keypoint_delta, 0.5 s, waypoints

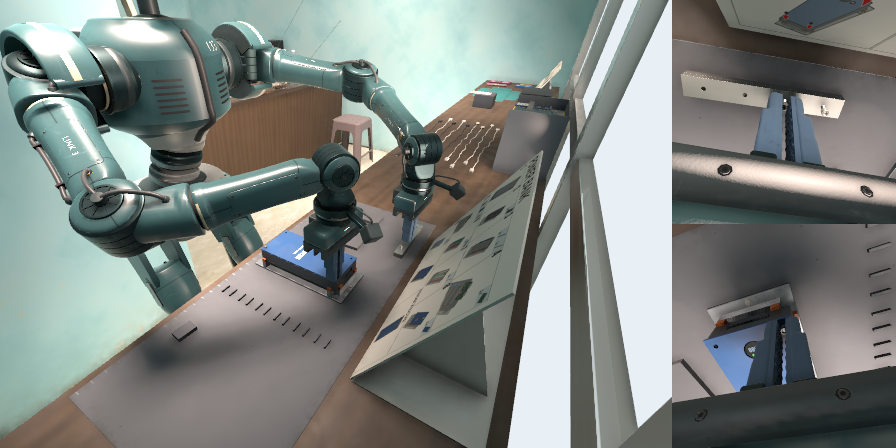R 3 401 454, 0 100 0, -59 0 -81, 5. L 176 431 621, 0 100 0, -57 0 -82, 5. Base. Camera 462, 1 54 84, 100 -2 0

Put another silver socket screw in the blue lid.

R500501501503500474494500524 L500500500503501504497501495 B500500500
